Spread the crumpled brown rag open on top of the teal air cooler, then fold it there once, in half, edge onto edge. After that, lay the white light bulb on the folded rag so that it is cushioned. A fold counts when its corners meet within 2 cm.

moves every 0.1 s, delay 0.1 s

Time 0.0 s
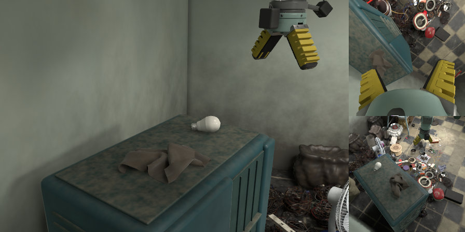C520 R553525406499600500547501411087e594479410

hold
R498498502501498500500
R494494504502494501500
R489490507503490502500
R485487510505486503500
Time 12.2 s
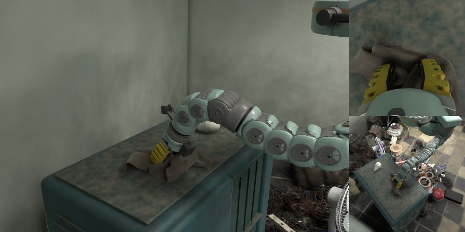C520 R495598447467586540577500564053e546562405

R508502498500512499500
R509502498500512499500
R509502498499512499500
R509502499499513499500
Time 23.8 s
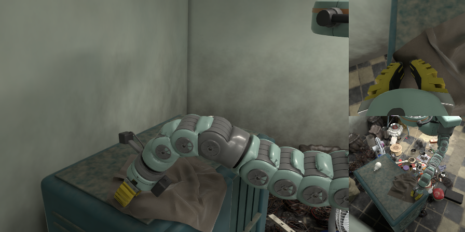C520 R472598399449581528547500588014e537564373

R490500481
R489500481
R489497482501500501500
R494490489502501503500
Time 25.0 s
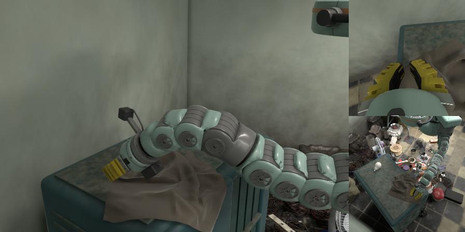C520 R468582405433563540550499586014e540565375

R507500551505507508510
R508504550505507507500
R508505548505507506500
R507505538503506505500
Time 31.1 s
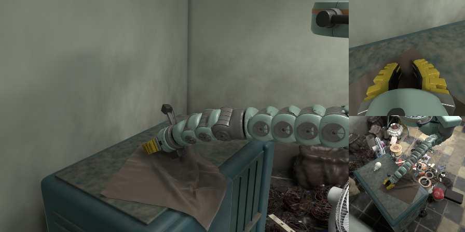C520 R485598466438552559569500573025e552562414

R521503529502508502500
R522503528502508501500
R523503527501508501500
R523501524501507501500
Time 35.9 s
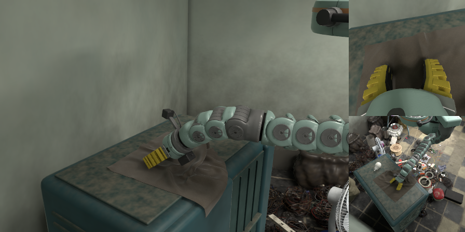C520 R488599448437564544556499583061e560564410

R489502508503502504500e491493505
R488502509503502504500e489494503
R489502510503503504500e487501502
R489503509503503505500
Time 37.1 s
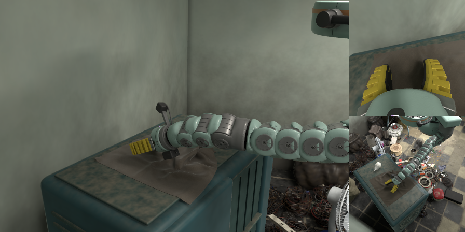C520 R479591456432543559565500576062e552568408

R533481504494514496500
R538483506492516494500
R538486505491516493500
R538485505491516493500
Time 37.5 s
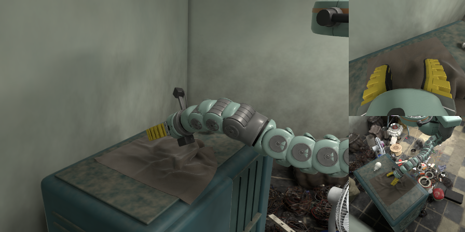C520 R496582458449553568581503559062e556568401

R537485504491516493500
R536485504491516493500
R533487503492514493500
R526488503494512494500
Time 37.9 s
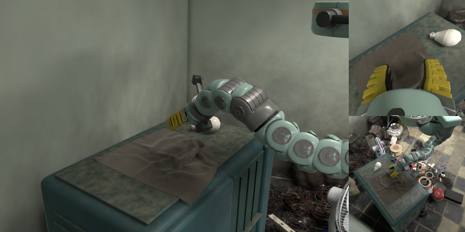C520 R510576460467564569591502542062e555563400

R518492501495508495500
R510495501497505497500
hold
hold
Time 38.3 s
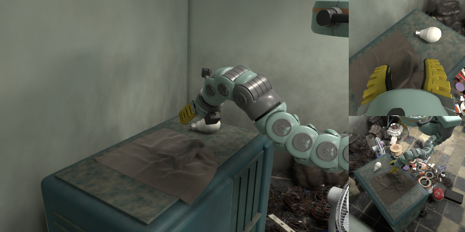C520 R517573460477570568595500532062e555559401

R500502499500500500483
R504507495498500499500
R508514489495500498460
R513523484492500497460
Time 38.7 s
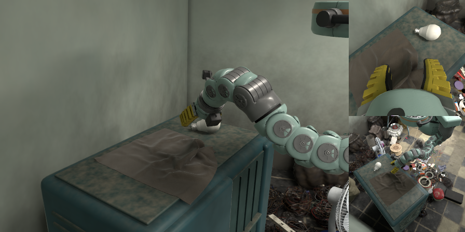C520 R518576459478571566595500532061e555560400

R515529482490500496460
R512531485488500496460
R507527492488500496500
R503523497490500496500
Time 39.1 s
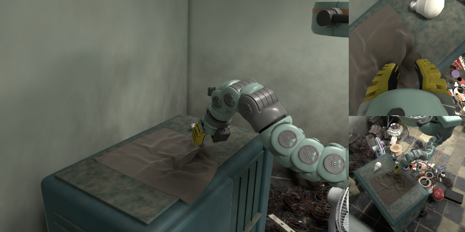C520 R523589452482583553595500532025e557565397

R501518499494500497500
R500514499497500499500
R500513500
R501514500499500500500
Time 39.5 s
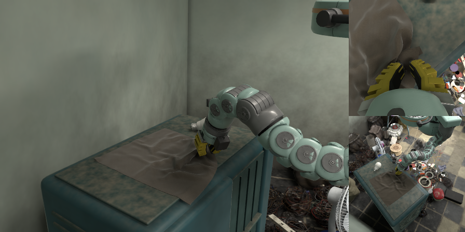C520 R523595452484586548595500532012e557567399

R501513500
R500508500
R500503500500500500497
hold
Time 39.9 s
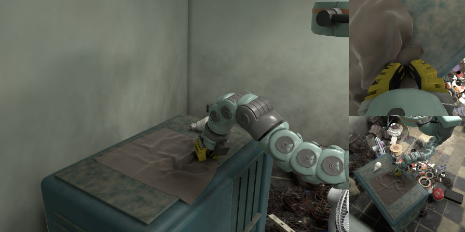C520 R523599452484587547595500532013e558569399

hold
hold
hold
hold
R502503499500502500500
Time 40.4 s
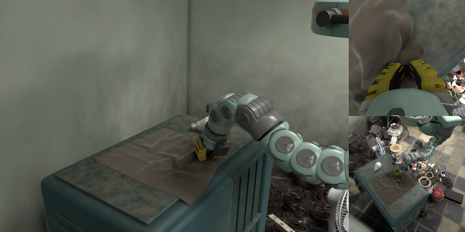C520 R523599452484587547595500532012e558569399

R504503499500505500496
R506503499500506499500
R507503498500506499500
R508503498499507499500
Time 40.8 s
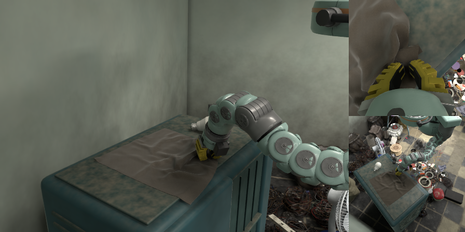C520 R524599452487586549597500526010e557570398

R507503498499507499500
R506503498499507499500
R506503498500506499500
R507503498500506499500
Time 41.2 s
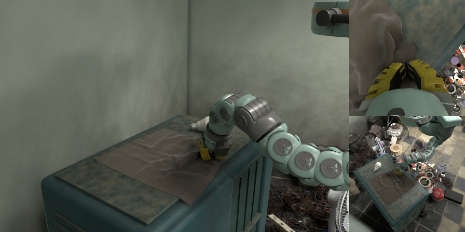C520 R527599452492587549599500516006e557570398

R507503498500507500500
R507503499500507500500
R507503499499507499500
R508503498499506499505
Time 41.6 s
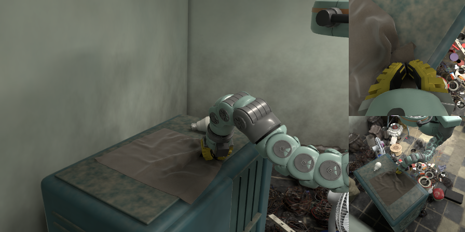C520 R528599451496586550600501507005e556570397

R508503498500506499500
R507503499500507499500
R507503499500507499500
R507503499500506499500
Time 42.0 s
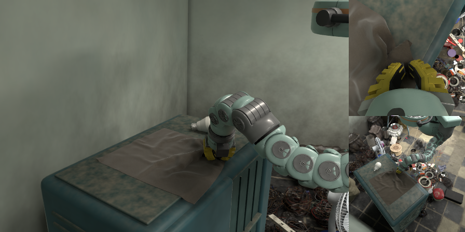C520 R531599451501586550600500498013e555570397

R506503500501506499497
R506503500501506499500
R506502500500507499497
R506502500500507499500
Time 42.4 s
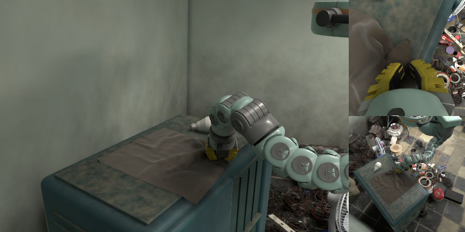C520 R533599451506586551599500489013e555571396

R506503500501506499500
R506503499501506499500
R507503500500506499500
R507503500500507499500
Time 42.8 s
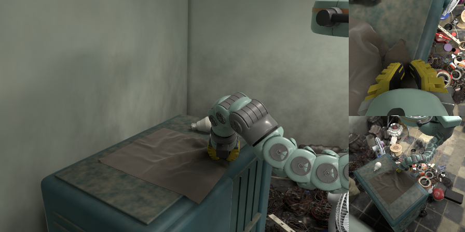C520 R535599451511585551598500479012e554571396

R507502500500507499500
R506502499500506499500
R506501499501506499500
R505494499503505498500
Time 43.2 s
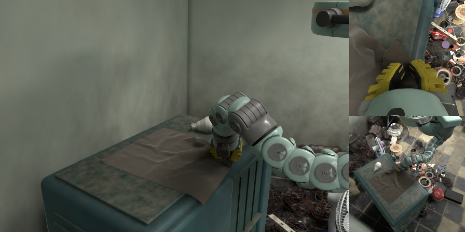C520 R537599451515585550596500471012e554571397

R504485499506502497500
R499475501508497497500
R494472504509493498500e497490491
R489475509508488499500e500488497
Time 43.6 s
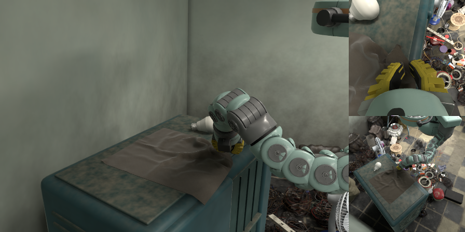C520 R537590451517579560596500473011e552568393

R486481514506484500500
R484484516505482500500
R483485516505482500500
R483485515505482501500
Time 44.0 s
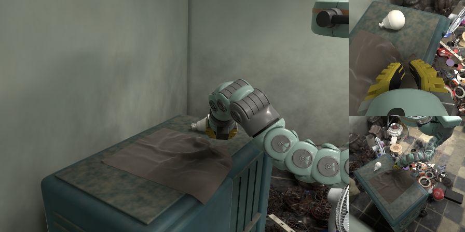C520 R532583457504574567600500494011e553565395

R483484515505482501500
R483485515504482501500
R484487514504483501500
R487490511503486500500
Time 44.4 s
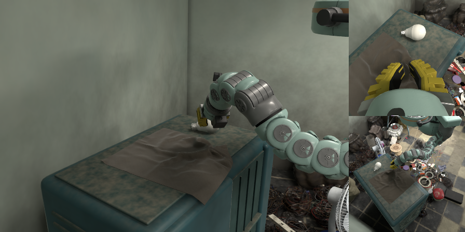C520 R524576463485569571598500520011e556562400

R491493507502490500500
R495495504502495501500
R498498501501498501500
hold
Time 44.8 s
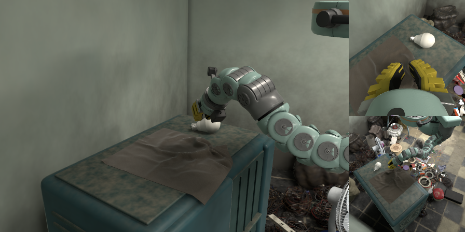C520 R521573466477567571595499532011e558560404

hold
R500505499498497499505
R500511498496494498517
R500516498494491498500
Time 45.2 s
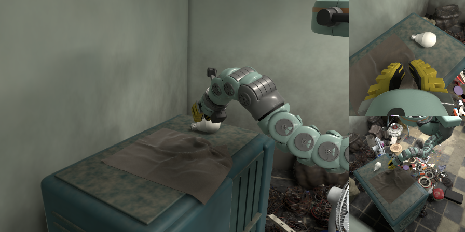C520 R521576466475569568593499536015e559561405

R500519497492489497523
R500522497490488495500
R499523496489489495506
R498523498489491494500
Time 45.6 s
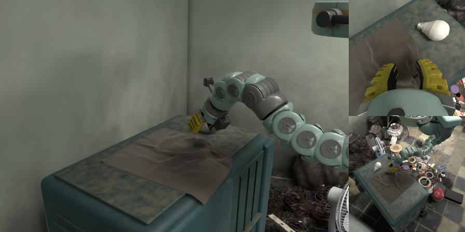C520 R521585464470579553586499551040e563561410

R499521499489493494500e510490525
R501518500491496495500e508491520
R501515500494498497500e505494514
R500514499e505499507
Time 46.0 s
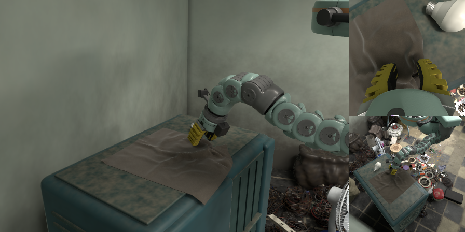C520 R520593464473588540582500557040e566558418

R501514499499500499500e504502502
R500513499e503502501
R500512500e503502503
hold
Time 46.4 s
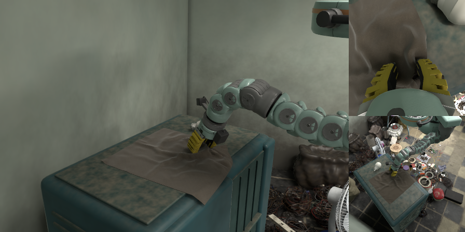C520 R521599464474588539582499557040e567559419

R501503500
hold
R500503499
R500503499499500500505
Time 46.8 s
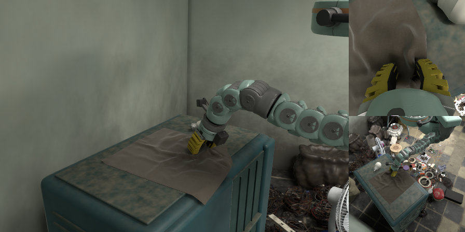C520 R521599464474588540582499557040e568559420

hold
hold
hold
hold
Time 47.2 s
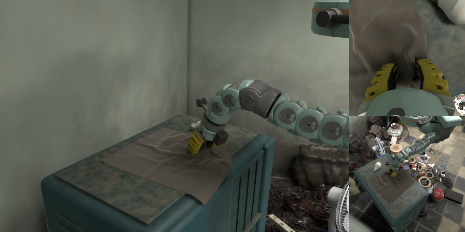C520 R520599464474588539582499557046e567558420

hold
R501503500499500500497
hold
hold
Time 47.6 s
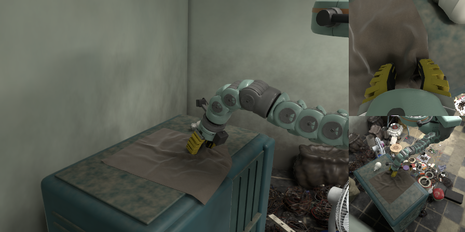C520 R520599464474588539582499557046e567558420

hold
hold
hold
R501503500500500501505
R502503500
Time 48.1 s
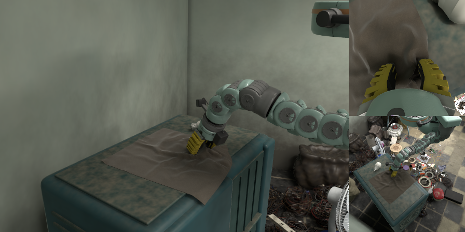C520 R521599464474588539582499557045e567558420

R504504501499500500512
R505504502
R505504502499500500518
R505504502
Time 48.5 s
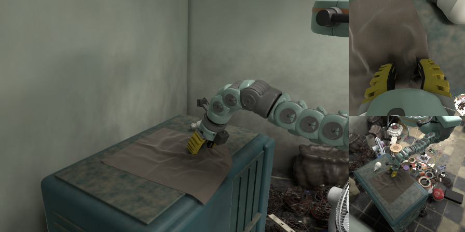C520 R521599465474588539582499557051e568559420

R505504502500500500509
R505503503
R504502503500500500505
R504503503
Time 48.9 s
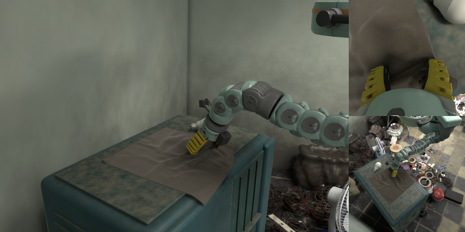C520 R523600466474588539582499557071e569559420

R504502502500500501506
R504502502
R503501502
R503501502
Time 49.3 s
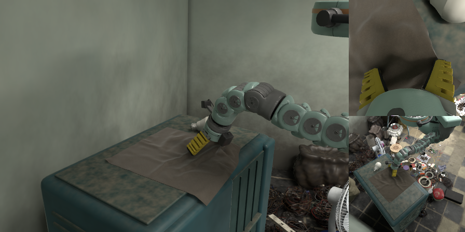C520 R525601467474588539582499557083e570560421

R503501502
hold
R501501501
hold
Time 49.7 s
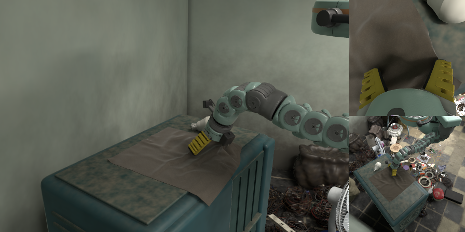C520 R526601467474588539582499557083e571561421

hold
hold
R500492499501501501500
R500483499503502503500e498501491
R499479498505503503500e493504485
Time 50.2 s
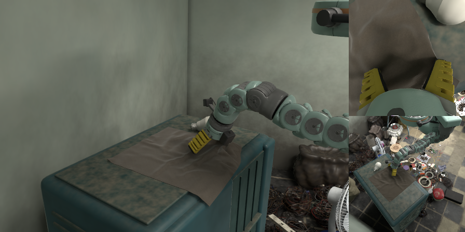C520 R526598467473587541583499556083e571560420

R496480495505503503495e488505482
R488478492507502504500e482505478
R480479487508502505488e481503475
R471477482510501506500e479500474
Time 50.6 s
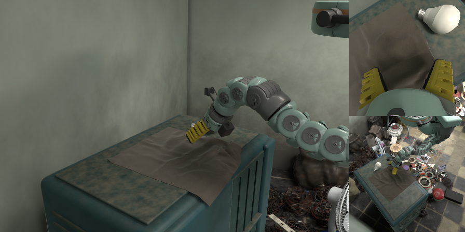C520 R522589465469581549585500553082e566562413

R466475479512500506483e477500471
R465474478512500507500e478500471
R468477480511500507494
R475482485509500505500
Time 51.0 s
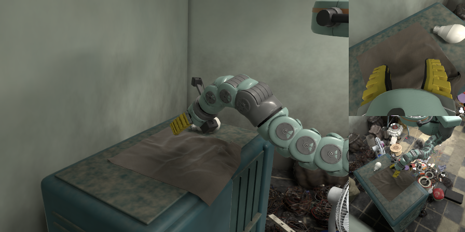C520 R508578456462569562585500553063e557562402

R482487489507500503500
R491493494
R497498498501500501500
hold
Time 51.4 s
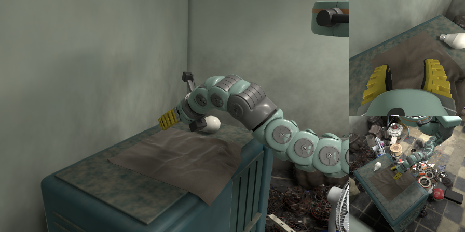C520 R502573452459562567585499553062e553561396

hold
R495503498501497501500
R490508496501493501500
R485513494502489502500
R481516492502486502500
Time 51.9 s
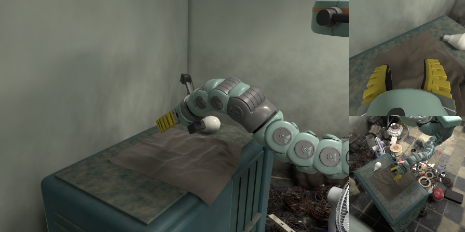C520 R499575451455561565582500557062e553562396

R478519491502485502500
R477521490502484502500
R477523491500485501500
R479526492498487498500
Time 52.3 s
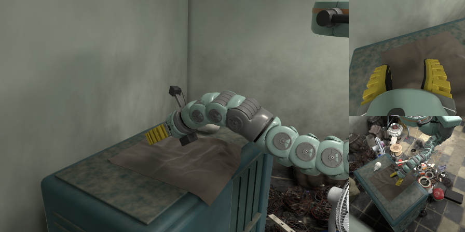C520 R489584447439557555566499575062e555567400

R486523495498491497500e501494518
R492519497498495498500e502491514
R497517499498497500500e503495511
R500516499e502501507
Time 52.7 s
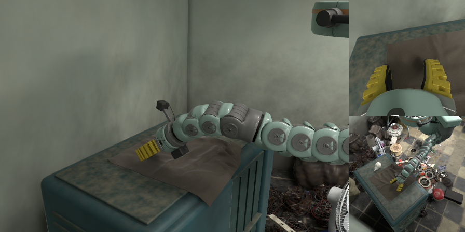C520 R483594445436561546558499582062e556564406

R501515499e502502504
R500512500
R500507501
hold
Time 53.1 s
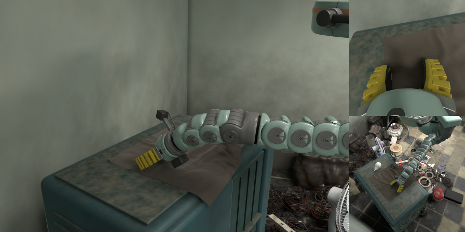C520 R483599445435561545557500582062e556565407

hold
R495502498501501501500e495498499
R488502497502502502500e489497496
R484502495502502503500e486503492
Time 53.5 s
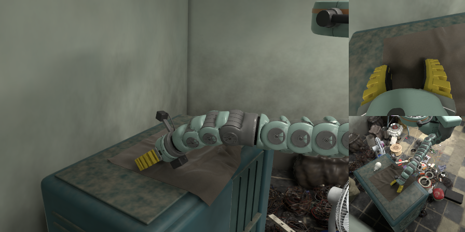C520 R482599445435560546558499582062e555565407

R484503494502502504500e486510489
R485503494503503504500e487510486
R485503494503503504500e486510486
R485504495503502504500
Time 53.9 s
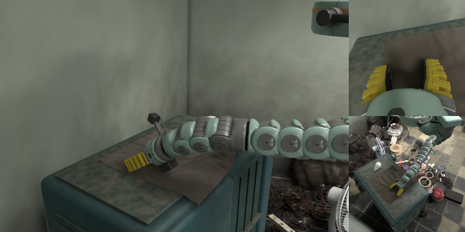C520 R475599444433554551560499580062e549566403

R486503495503502504500
R490498495503502504500
R494491495503502503500
R501478496502502503500
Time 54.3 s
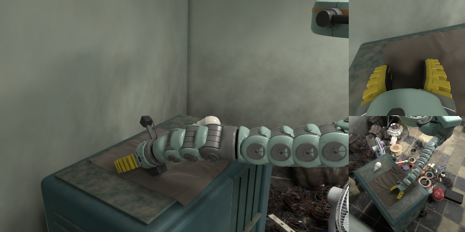C520 R469598442432547556563499578062e544569398

R509467496501503502500
R523466497498506499500
R533470496495509495500
R537472497494511493500
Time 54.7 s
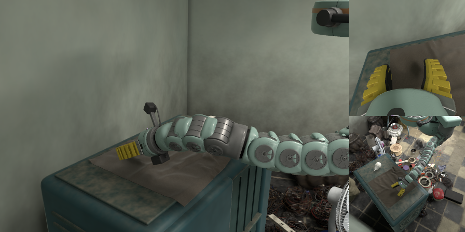C520 R474587440434546559566500575062e547569395

R536475497494511493500
R529480498495509494500
R520486498496506495500
R511492498
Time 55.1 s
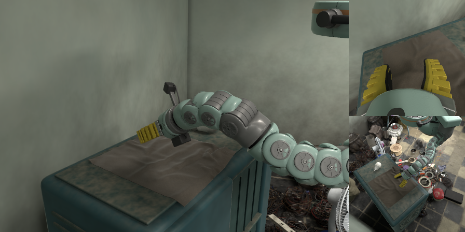C520 R489576438446556563576501565062e550565388

R504498499
R501501500500501499500
hold
hold
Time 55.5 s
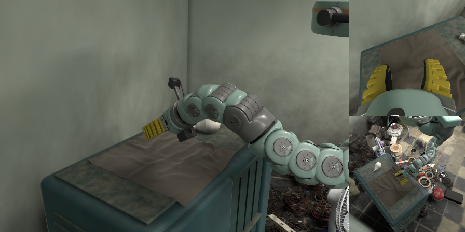C520 R491574438449559563578500563062e549563387

R491505499501497501491
R480511498503494503477
R468518496505490505500
R461521494506486506473
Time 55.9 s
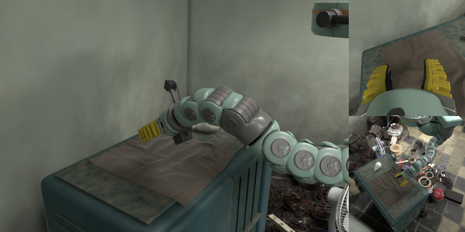C520 R487576438446557562575500566060e549565388

R463523494505486505500
R468523495503488504500
R473524495501490502500
R479522497499491500500e490493511
